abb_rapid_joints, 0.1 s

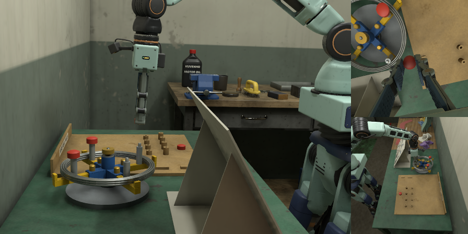R joints 20 48 43 85 -38 58 32, 606 74 1024, 6 0 -100, 1 -100 0, 26. Torso joints 454. Base. Camera 640 1147 1249, -12 -97 -21, -99 11 4
MoveAbsJ [19.6,48.1,42.8,85.2,-37.6,57.8,31.6], vmax, fine, tool0;
g_MoveTo 26.1;
Set_torso [453.7];
Set_base [0.0,0.0,0.0];

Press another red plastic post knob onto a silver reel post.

MoveAbsJ [14.8,49.9,42.3,80.4,-37.3,60.3,32.5], vmax, fine, tool0;
g_MoveTo 14.3;
Set_base [-0.1,-0.1,0.0];
